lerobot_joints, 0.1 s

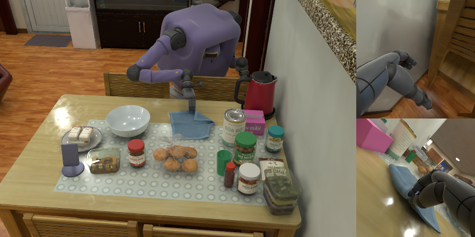R joints 14 71 -19 140 2 -91 88, 480 -421 792, 32 -26 -91, 73 -55 41, 0, tips 17 33 106, 26 43 107, 7 43 107. L joints 4 10 -28 132 -1 -80 63, 418 82 665, 1 -54 -84, -92 -32 20, 83, tips 17 11 104, 26 -92 107, 7 -92 107. Torso joints 178. Camera 1559 -1417 1794, -62 52 -59, 64 77 0
{"right_j1.pos": 14.1, "right_j2.pos": 71.3, "right_j3.pos": -19.4, "right_j4.pos": 139.9, "right_j5.pos": 1.6, "right_j6.pos": -91.3, "right_j7.pos": 87.6, "right_grip.pos": 0, "right_thumb_x.pos": 16.7, "right_thumb_y.pos": 32.9, "right_thumb_z.pos": 106.4, "right_index_x.pos": 26.3, "right_index_y.pos": 42.6, "right_index_z.pos": 106.7, "right_middle_x.pos": 7.2, "right_middle_y.pos": 42.7, "right_middle_z.pos": 106.7, "left_j1.pos": 4.3, "left_j2.pos": 10.2, "left_j3.pos": -27.7, "left_j4.pos": 131.6, "left_j5.pos": -0.5, "left_j6.pos": -80.1, "left_j7.pos": 63.1, "left_grip.pos": 100, "left_thumb_x.pos": 16.8, "left_thumb_y.pos": 10.8, "left_thumb_z.pos": 104.2, "left_index_x.pos": 26.3, "left_index_y.pos": -91.8, "left_index_z.pos": 106.6, "left_middle_x.pos": 7.2, "left_middle_y.pos": -91.8, "left_middle_z.pos": 106.6, "t1.pos": 178.3}

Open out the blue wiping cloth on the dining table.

{"right_j1.pos": 14.1, "right_j2.pos": 71.2, "right_j3.pos": -19.5, "right_j4.pos": 139.8, "right_j5.pos": 1.5, "right_j6.pos": -91.2, "right_j7.pos": 87.5, "right_grip.pos": 0, "right_thumb_x.pos": 18.7, "right_thumb_y.pos": 51.9, "right_thumb_z.pos": 96.9, "right_index_x.pos": 26.3, "right_index_y.pos": 33.6, "right_index_z.pos": 99.7, "right_middle_x.pos": 7.2, "right_middle_y.pos": 39.7, "right_middle_z.pos": 103.7, "left_j1.pos": 4.3, "left_j2.pos": 10.2, "left_j3.pos": -27.7, "left_j4.pos": 131.6, "left_j5.pos": -0.5, "left_j6.pos": -80.1, "left_j7.pos": 63.1, "left_grip.pos": 100, "left_thumb_x.pos": 16.8, "left_thumb_y.pos": 10.8, "left_thumb_z.pos": 104.2, "left_index_x.pos": 26.3, "left_index_y.pos": -91.8, "left_index_z.pos": 106.6, "left_middle_x.pos": 7.2, "left_middle_y.pos": -91.8, "left_middle_z.pos": 106.6, "t1.pos": 178.2}
